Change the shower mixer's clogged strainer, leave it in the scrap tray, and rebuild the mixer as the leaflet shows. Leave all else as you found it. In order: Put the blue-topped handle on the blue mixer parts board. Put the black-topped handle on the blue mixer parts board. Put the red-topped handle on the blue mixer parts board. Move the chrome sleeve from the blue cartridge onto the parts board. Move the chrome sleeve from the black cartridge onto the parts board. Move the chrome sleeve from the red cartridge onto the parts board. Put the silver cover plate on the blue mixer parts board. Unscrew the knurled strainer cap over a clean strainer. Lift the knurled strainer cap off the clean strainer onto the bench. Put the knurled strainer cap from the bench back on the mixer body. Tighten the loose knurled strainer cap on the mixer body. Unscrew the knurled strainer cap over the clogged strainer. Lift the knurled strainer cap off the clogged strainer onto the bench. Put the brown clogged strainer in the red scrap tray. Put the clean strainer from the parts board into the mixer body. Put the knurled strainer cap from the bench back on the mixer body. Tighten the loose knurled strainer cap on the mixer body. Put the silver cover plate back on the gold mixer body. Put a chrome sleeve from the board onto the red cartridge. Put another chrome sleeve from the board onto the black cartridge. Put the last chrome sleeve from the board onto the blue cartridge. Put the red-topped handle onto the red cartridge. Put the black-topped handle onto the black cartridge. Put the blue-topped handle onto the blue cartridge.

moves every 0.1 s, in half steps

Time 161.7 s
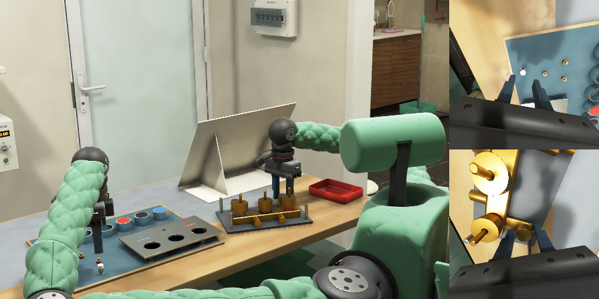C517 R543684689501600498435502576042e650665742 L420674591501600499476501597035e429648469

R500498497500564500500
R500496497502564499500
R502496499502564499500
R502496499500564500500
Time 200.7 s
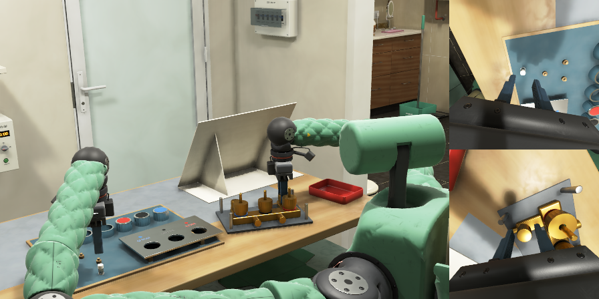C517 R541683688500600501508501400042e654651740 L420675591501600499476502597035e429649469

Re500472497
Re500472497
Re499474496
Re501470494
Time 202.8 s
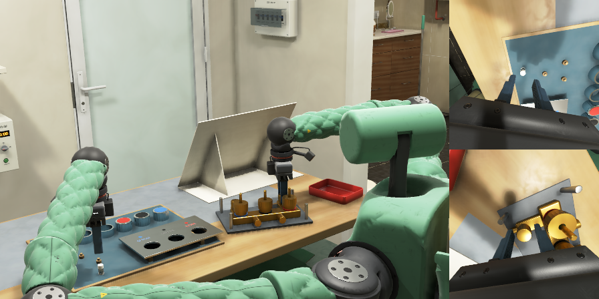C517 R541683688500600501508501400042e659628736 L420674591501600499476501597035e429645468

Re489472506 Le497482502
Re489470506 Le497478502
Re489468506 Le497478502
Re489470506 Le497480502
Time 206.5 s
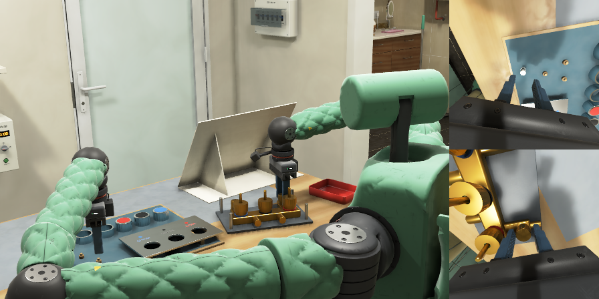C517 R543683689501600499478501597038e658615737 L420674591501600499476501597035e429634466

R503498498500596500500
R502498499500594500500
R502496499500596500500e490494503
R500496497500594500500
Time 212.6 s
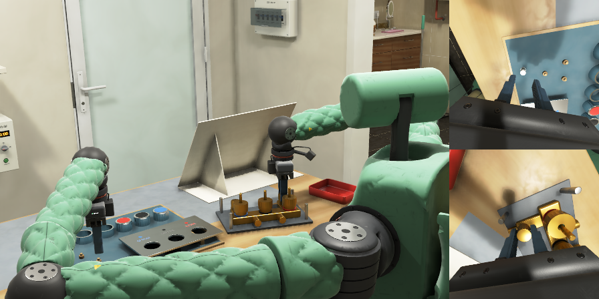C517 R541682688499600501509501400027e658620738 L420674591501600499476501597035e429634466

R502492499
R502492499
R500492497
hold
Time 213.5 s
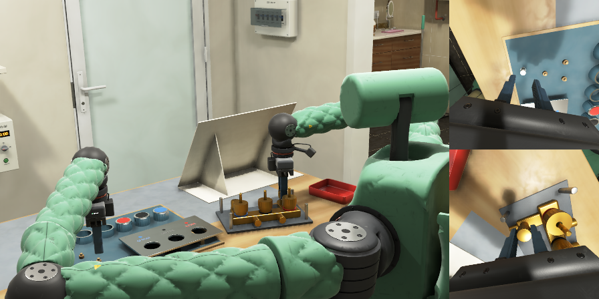C517 R541680688498600501509501400027e658620738 L420674591501600499476501597035e429634466

R500474497
R500470497
R500470497
R500470497
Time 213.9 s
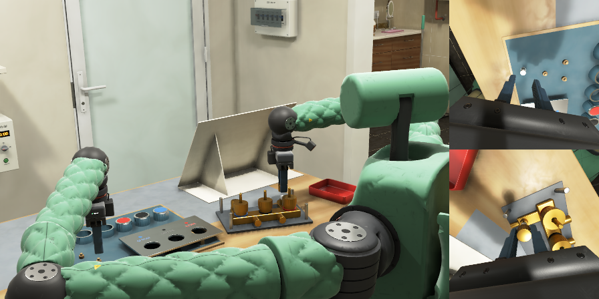C517 R541674687499600501509501400027e658619738 L420674591501600499476501597035e429634466

R500472497
R502476499
R500482500
R500488500
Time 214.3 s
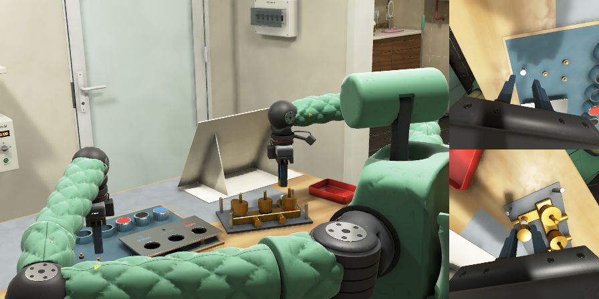C517 R541670688499600501509501400027e658618738 L420674591501600499476501597035e429634466

R500494497
hold
hold
R489498496500496500500e477484503
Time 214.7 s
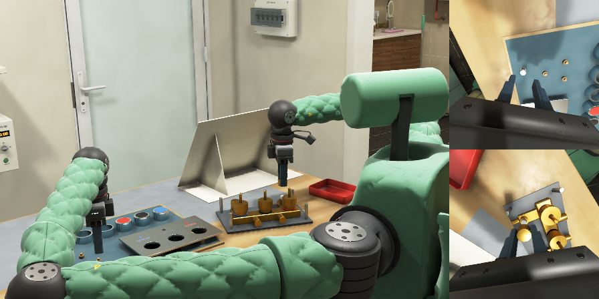C517 R541670688499600501509501400027e658617738 L420674591501600499476501597035e429634466

R474498495500494500500
R458500492502490499500
R451504492500488500500
R444510493500486500500
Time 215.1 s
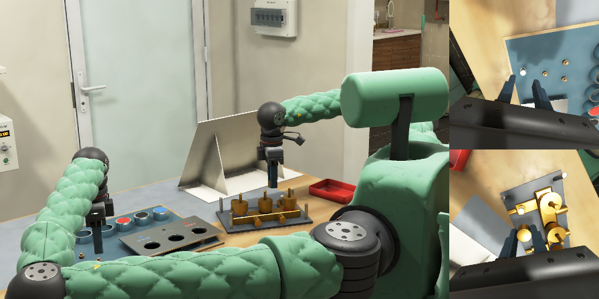C517 R532671686499600501517501401027e649613739 L420675591501600499476502597035e429634466

R444518493501484502500
R454532492501486502500e436490506
R464544492
R479550496500496500500 L502496499
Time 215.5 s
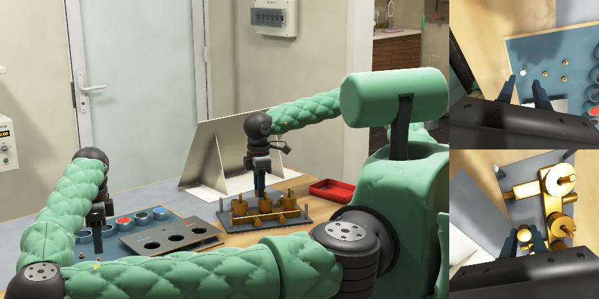C517 R523679685499600501524502403027e638611740 L420674591501600499476501597035e429633466

R492550499
R500540500
R502530499e490508503
R502514499
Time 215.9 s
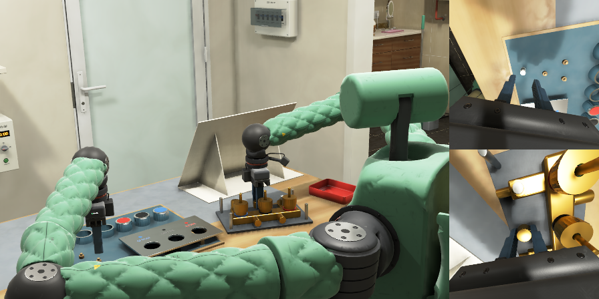C517 R522688685499600501525502403027e635614741 L420674591501600499476501597035e429634466

hold
hold
R502496499
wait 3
R503498500
hold
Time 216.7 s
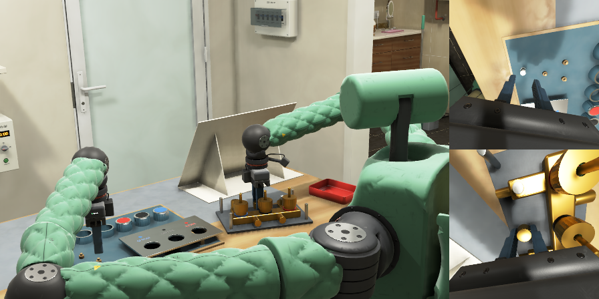C517 R522688685499600501525502403027e635614741 L420674591501600499476501597035e429634466

hold
R502496499
hold
R502498499
R502502499
R502504499
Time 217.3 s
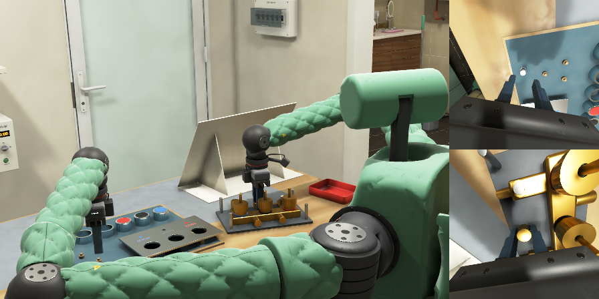C517 R522688686499600501525502403027e636614741 L420674591501600499476501597035e429634466

R503504498
R503502498
R503504500
R503504500
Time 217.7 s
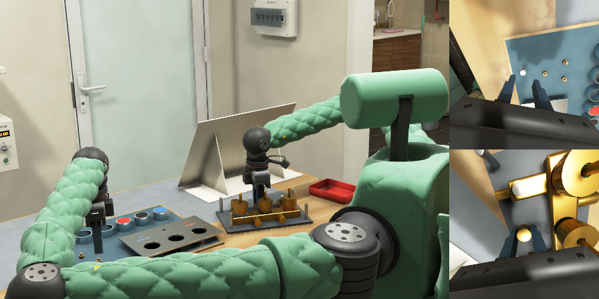C517 R523690686499600501525502403027e636615741 L420674591501600499476501597035e429634466

R502504499
R502498499
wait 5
R502498499500500500514
R502498499500500500510
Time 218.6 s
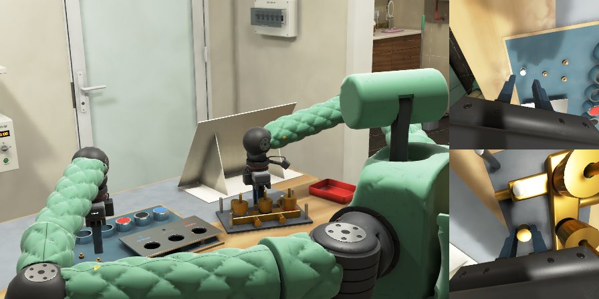C517 R523690686499600501525501403027e636615741 L420674591501600499476501597035e429634466

hold
hold
hold
hold
R500484497
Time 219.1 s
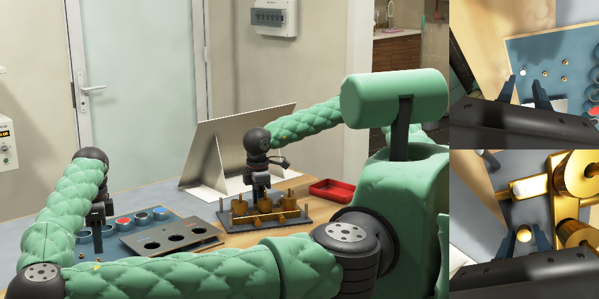C517 R523690686499600501525501403037e636615741 L420674591501600499476501597035e429634466

R500470497
R502456499
R504450499500500500492
R513446500
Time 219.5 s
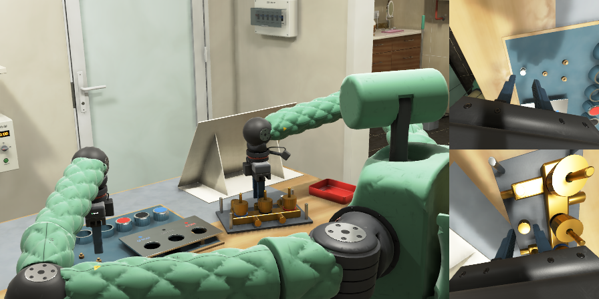C517 R523681686499600501525502403030e637613741 L420674591501600499476501597035e429634466

R523444500e519486495
R542460503
R559480505
R568496506
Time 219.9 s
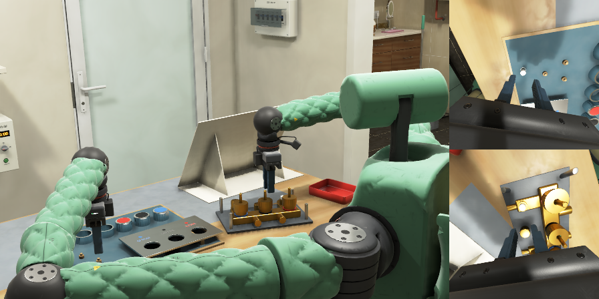C517 R532675687499600501525502403029e647614739 L420674591501600499476501597035e429634466

R564506509
R550520507
R532532503
R517534499e507512500
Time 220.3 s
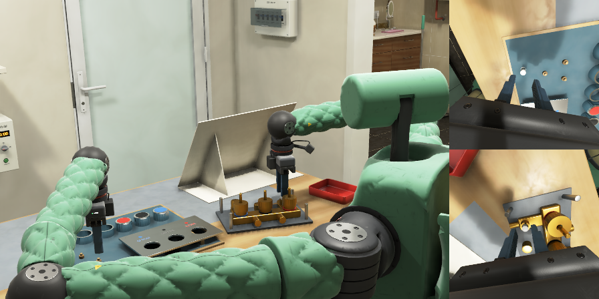C517 R542680688499600501525501403029e658620738 L420674591501600499476501597035e429634466

R506528498
R502514499
hold
hold
hold
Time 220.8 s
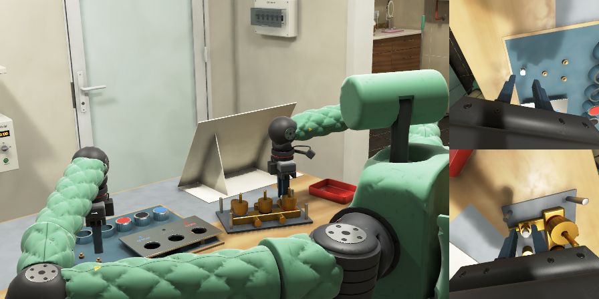C517 R542683688499600501525501403029e659622738 L420674591501600499476501597035e429634466

hold
R500498497
R499498496
hold
R500496497
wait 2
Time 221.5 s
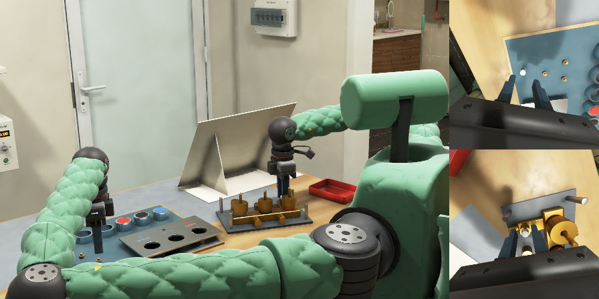C517 R542683688499600501525501403029e658621738 L420674591501600499476501597035e429634466

R499496496
R498496494500500500497
R498496494
R499498496500500500497
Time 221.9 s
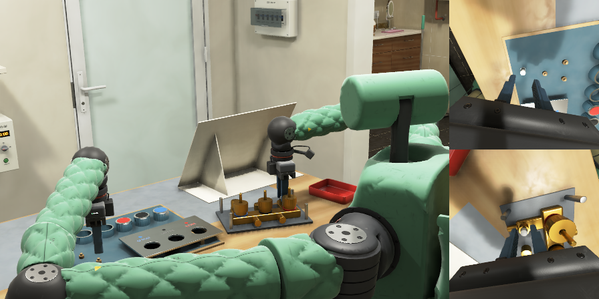C517 R541683687499600501525501403023e658621738 L420674591501600499476501597035e429634466

hold
R502498499500500500497
hold
R500496497500500500497
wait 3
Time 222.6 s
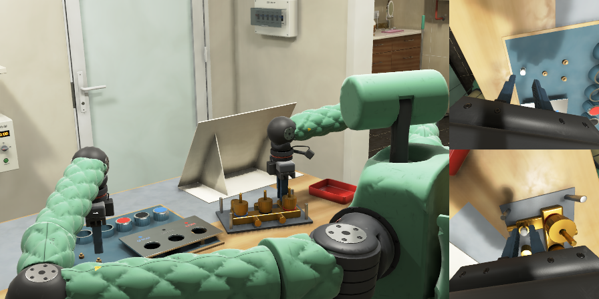C517 R541683687499600501525501403021e657621738 L420674591501600499476501597035e429634466

R502498499501500502515
R502498499501500502504
R502496499500500500500
hold
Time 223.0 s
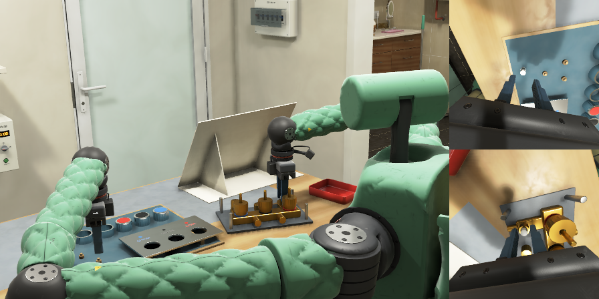C517 R541683687499600501525502403025e658621738 L420674591501600499476501597035e429634466

R500496497
R500494497
R500494497500500500497
hold
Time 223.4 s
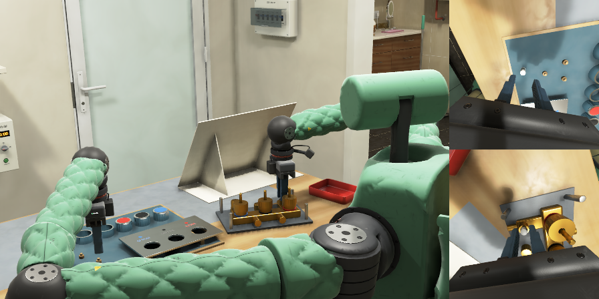C517 R541682687499600501525501403022e657621738 L420674591501600499476501597035e429634466

R503496498500500500497
hold
R502496499500500500497
hold
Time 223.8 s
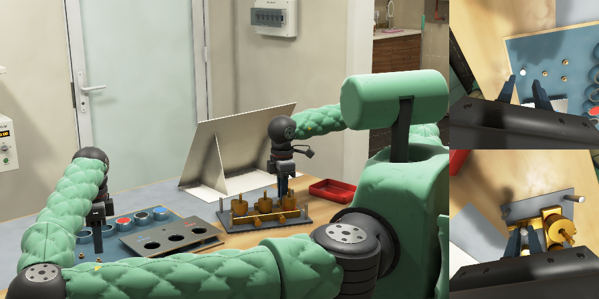C517 R541682687499600501525501403016e658621738 L420674591501600499476501597035e429634466

R500498497500500500497
hold
R500498497500500500497
hold
R502498499500500500497
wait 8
R503494498
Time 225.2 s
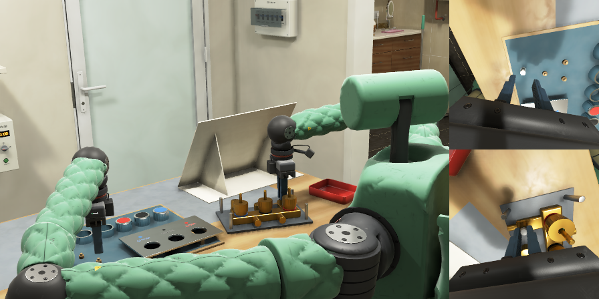C517 R541682687499600501525501403013e658621738 L420674591501600499476501597035e429634466

R503490498
R503488498
R503488498
R502488496
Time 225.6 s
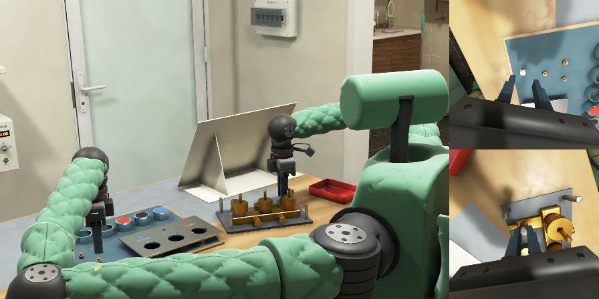C517 R541681687499600501525501403013e658621738 L420674591501600499476501597035e429634466

R502488496
hold
R500492497
hold
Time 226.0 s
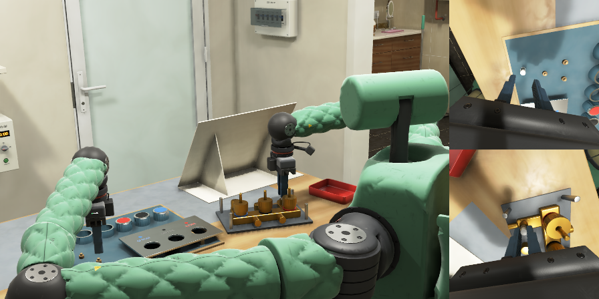C517 R541679687499600501525501403013e658620738 L420674591501600499476501597035e429634466

hold
hold
R502498499
R502500499
R502504499
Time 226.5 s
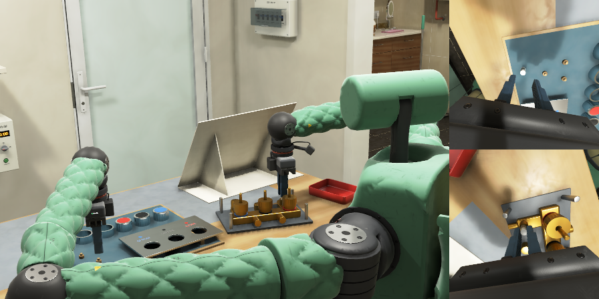C517 R541680687499600501525501403013e658620738 L420674591501600499476501597035e429634466

R502504499
R502504499
R500504497
R500504497
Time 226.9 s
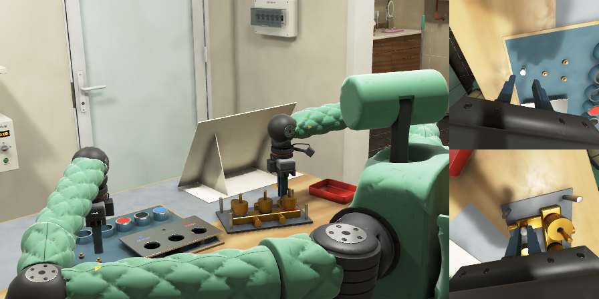C517 R541681687499600501525501403013e658621738 L420674591501600499476501597035e429634466

R503502498
R503502498
R503502498
R502496499
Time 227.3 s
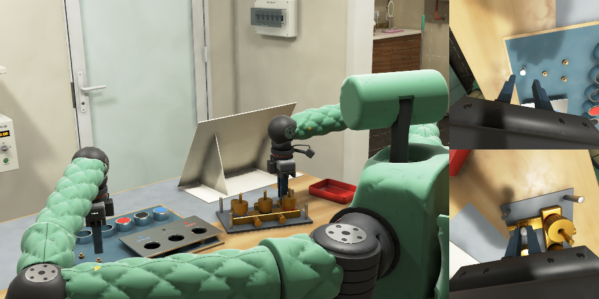C517 R541682687499600501525501403013e658621738 L420674591501600499476501597035e429634466

hold
hold
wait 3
R502498496500500500516
hold
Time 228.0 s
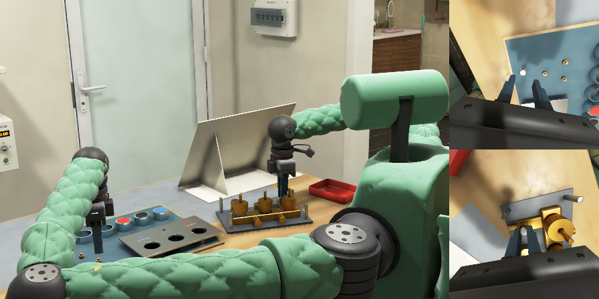C517 R541682687499600501525501403014e658621738 L420674591501600499476501597035e429634466

hold
R502496499
hold
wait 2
R500486497
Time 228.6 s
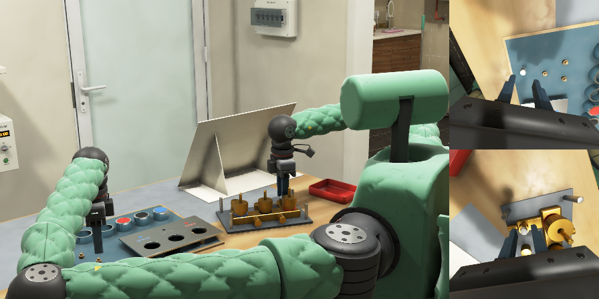C517 R541681687499600501525501403029e658621738 L420674591501600499476501597035e429634466

R498474497501500502512
R488464497
R475460497
R458472494
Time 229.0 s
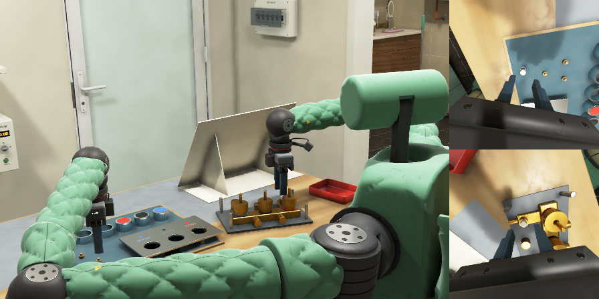C517 R539675687498600501525502403041e655619739 L420674591501600499476501597035e429634466

R444486493
R437498493e419466506
R438506495
R456524496500500500500
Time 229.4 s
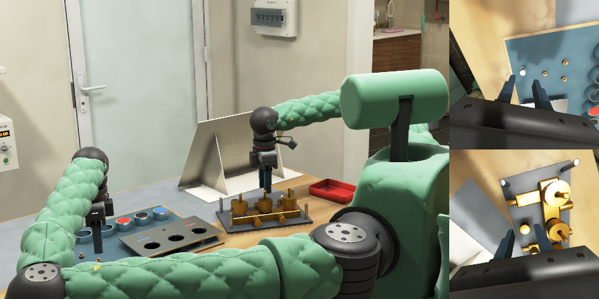C517 R526675686499600501525502403041e642613740 L420674591502600499476502597035e429634466

R476544495
R492552499
R498550497e478514504
R500540497
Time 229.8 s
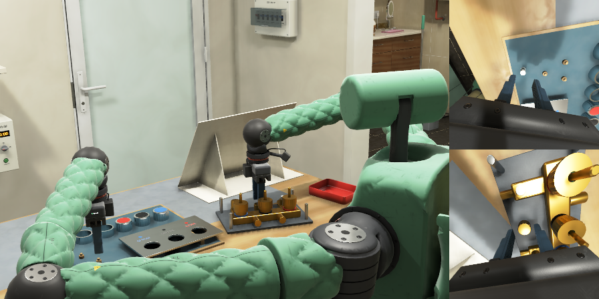C517 R523685686499600501525501403041e637615741 L420674591501600499476501597035e429634466

R499528498
R500516497
hold
R502498499
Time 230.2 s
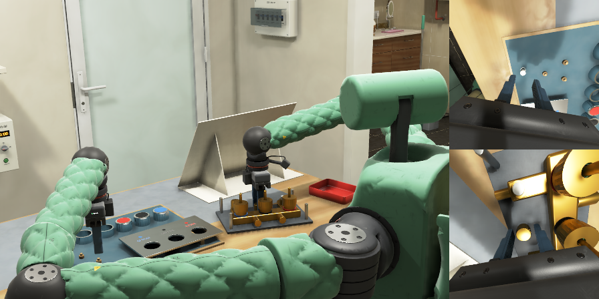C517 R523689686499600501525501403041e636616741 L420674591501600499476501597035e429634466

hold
hold
hold
R502496499500500500460
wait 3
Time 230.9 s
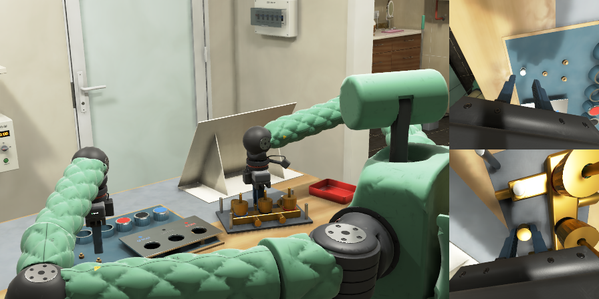C517 R523689686499600501525501403027e636617741 L420674591501600499476501597035e429634466

hold
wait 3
R502488499
R500478500
R500468500
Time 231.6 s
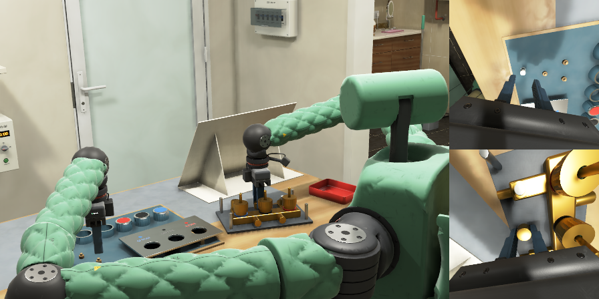C517 R522687686499600501525501403027e636616741 L420674591501600499476501597035e429634466

R502460499500502500500
R502454499e496482495
R504448499
R509446498500502500500
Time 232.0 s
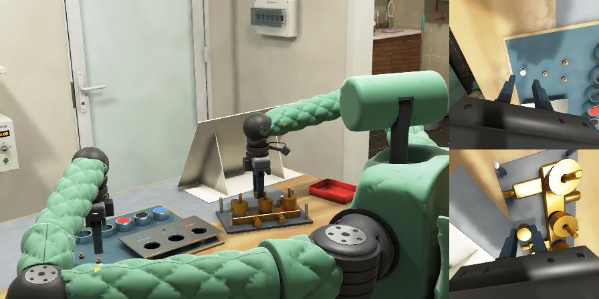C517 R523677686499600501524501403027e638613740 L420674591501600499476501597035e429635466

R516448501
R532466503
R548480503500502500500e539506498
R556492505
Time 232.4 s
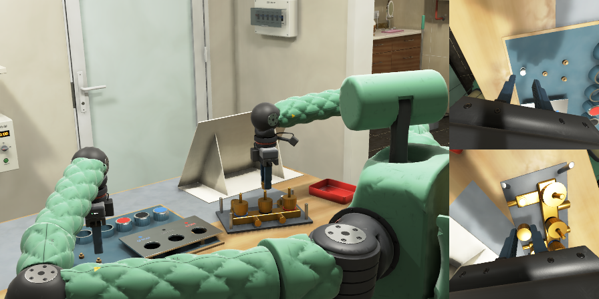C517 R530671687498600501523501403027e645613739 L420674591502600499476501597035e429634466

R558496503
R552508503502502499500
R542514503
R530524502
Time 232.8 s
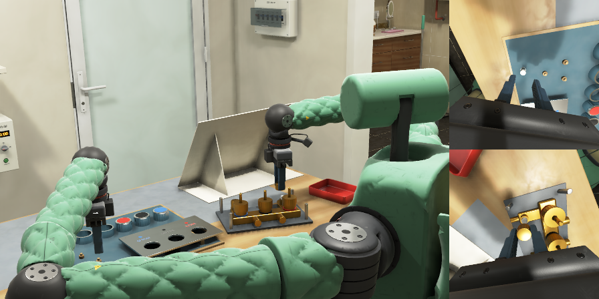C517 R540674688499600502522502402027e656618738 L420674591501600499476501597035e429634466

R516530501
R506528498500502500500
R504522495
R502510496
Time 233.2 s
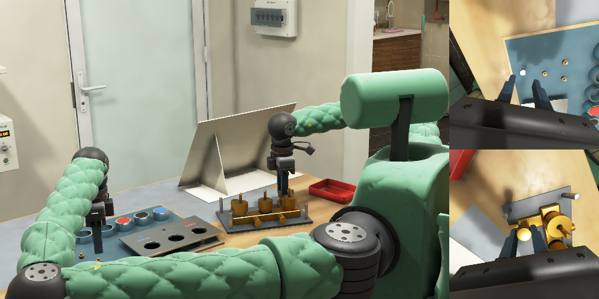C517 R541680688499600502521502402027e658621739 L420674591501600499476502597035e429634466

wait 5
R500496497
hold
hold
hold
hold
R502498496
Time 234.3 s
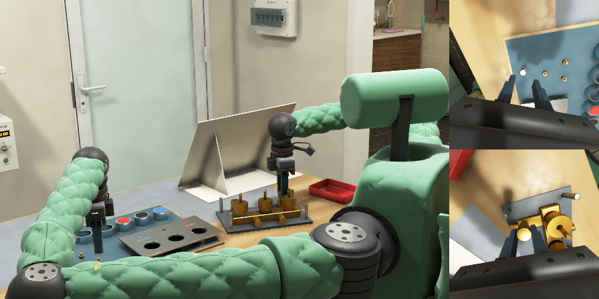C517 R541680688499600502521502402027e658622739 L420674591501600499476501597035e429634466

R502500496
R502502496
R502502496
R502504499
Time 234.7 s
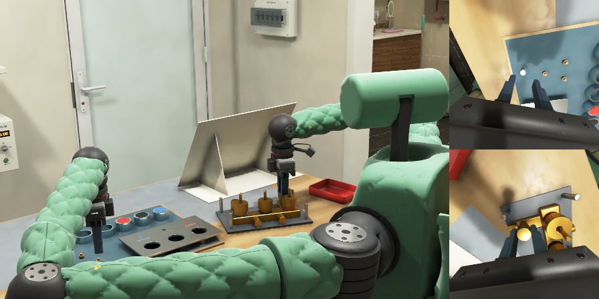C517 R541681687499600502521502402027e658622739 L420674591501600499476501597035e429634466

R502504499
R500504497
R500502497
R500502497
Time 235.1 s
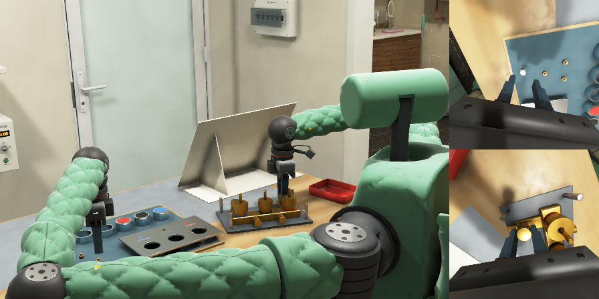C517 R541682687499600502521502402027e658622739 L420674591501600499476501597035e429634466

R502502499e491494502
R502502496
R500496497
R502496496
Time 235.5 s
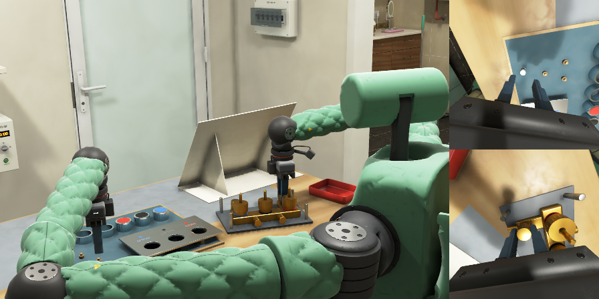C517 R541682687499600502521502402027e658622739 L420674591501600499476502597035e429634466

hold
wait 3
R502498496500500500505
R502498496500502500500
R500498497500512500500
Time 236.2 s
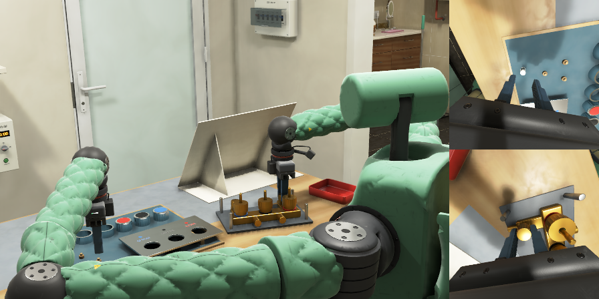C517 R541682687499600502520502402027e658622739 L420674591501600499476501597035e429634466

R500498497500528500500
R500500497500546500500
R500500497500560500500
R500500497500572500500
